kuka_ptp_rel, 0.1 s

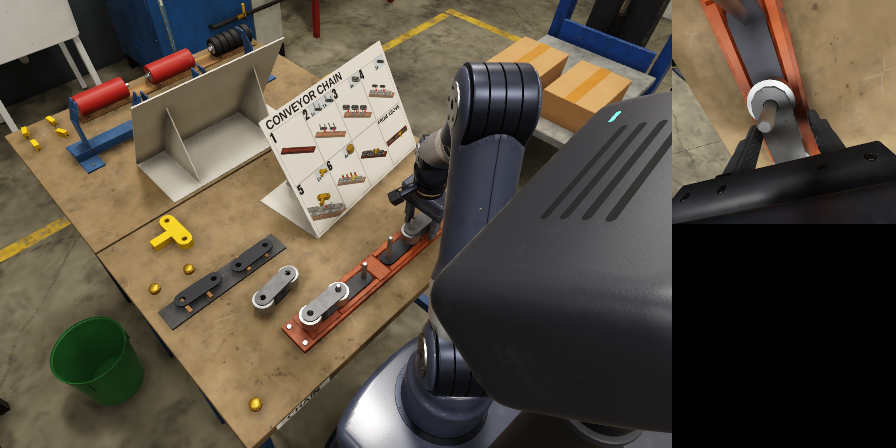R joints 46 34 102 0 44 -135, 333 -281 32, 0 0 -100, 100 -2 0, 59. Torso joints 505. Base. Camera -18 335 858, 46 -45 -77, -70 -71 0

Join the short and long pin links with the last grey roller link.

GRIP(63.5)
